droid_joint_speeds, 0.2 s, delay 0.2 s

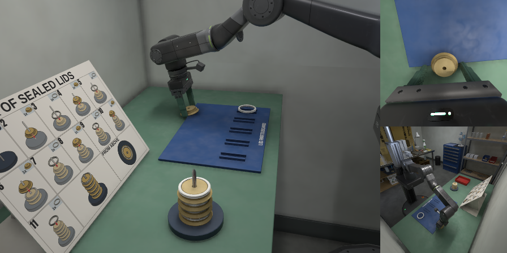R joints 9 86 20 -4 86 -11, 752 -190 784, -22 -3 -98, -4 100 -2, 84. Torso joints 490. Base. Camera 386 800 1226, 31 -84 -44, -94 -33 -4

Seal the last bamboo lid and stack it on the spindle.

[0.00, 0.00, 0.00, 0.00, 0.00, 0.00, 0.24, 0.000, 0.000, 0.000, 0.00]
